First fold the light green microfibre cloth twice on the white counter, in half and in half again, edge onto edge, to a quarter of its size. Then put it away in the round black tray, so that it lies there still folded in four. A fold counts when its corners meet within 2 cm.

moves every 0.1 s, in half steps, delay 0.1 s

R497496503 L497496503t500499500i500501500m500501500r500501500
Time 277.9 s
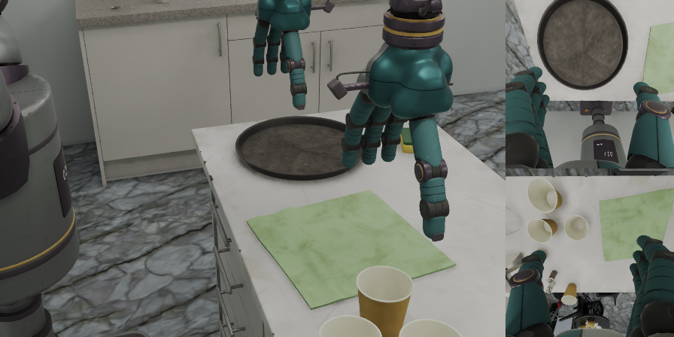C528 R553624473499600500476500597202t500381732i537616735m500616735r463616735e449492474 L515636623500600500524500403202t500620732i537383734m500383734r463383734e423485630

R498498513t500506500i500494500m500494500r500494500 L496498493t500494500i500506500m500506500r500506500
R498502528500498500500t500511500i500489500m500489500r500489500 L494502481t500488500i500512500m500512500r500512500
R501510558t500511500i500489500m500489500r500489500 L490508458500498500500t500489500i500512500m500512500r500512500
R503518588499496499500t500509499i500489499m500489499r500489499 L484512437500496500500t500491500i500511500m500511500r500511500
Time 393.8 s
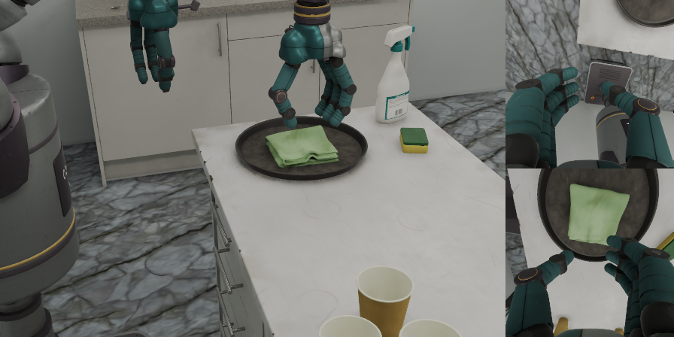C528 R531654608499600500591501541074t500448732i537549735m500550735r463550735e463508541 L434642653500600500539500408052t500542732i537461735m500462734r463461735e369463652

R531474430499502499500
R528476438
R520482450499500499500
R512488468
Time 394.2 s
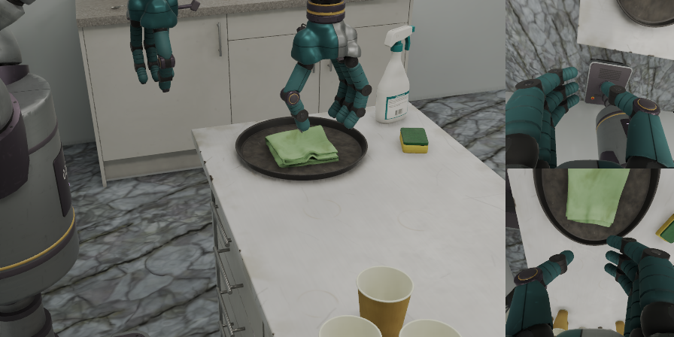C528 R536650597500600500591500541074t500448732i537549735m500550735r463550735e464505534 L434642653500600500539500408052t500542732i537461735m500462734r463461735e369463652

hold
R500496494
hold
R499496499500500500500
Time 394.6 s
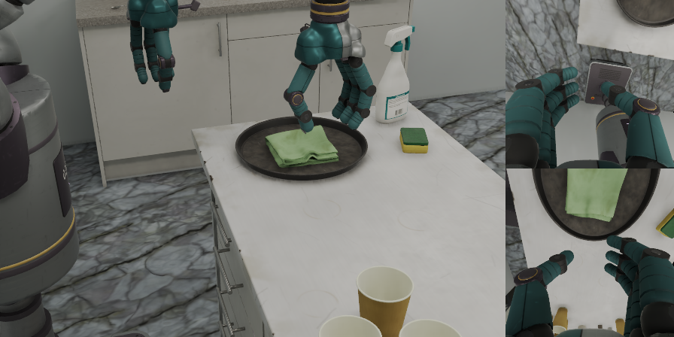C528 R538649594500600500591500541074t500448732i537549735m500550735r463550735e464505532 L434642653500600500539500408052t500542732i537461735m500462734r463461735e369463652

hold
hold
hold
hold
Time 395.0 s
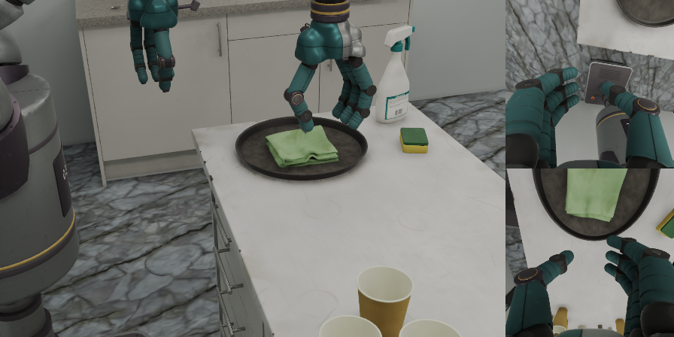C528 R538649594500600500591500541074t500448732i537549735m500550735r463550735e464505532 L434642653500600500539500408052t500542732i537461735m500462734r463461735e369463652

hold
hold
hold
hold
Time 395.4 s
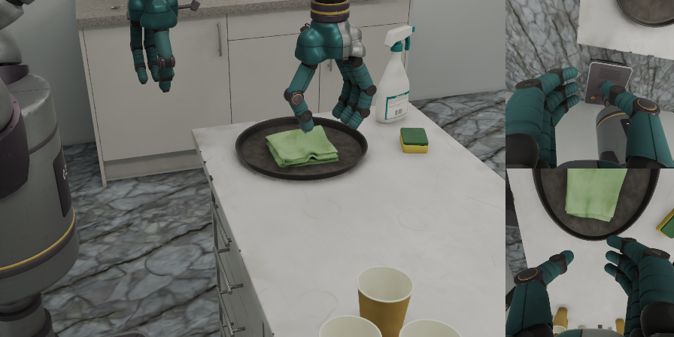C528 R538649594500600500591500541074t500448732i537549735m500550735r463550735e464505532 L434642653500600500539500408052t500542732i537461735m500462734r463461735e369463652

done
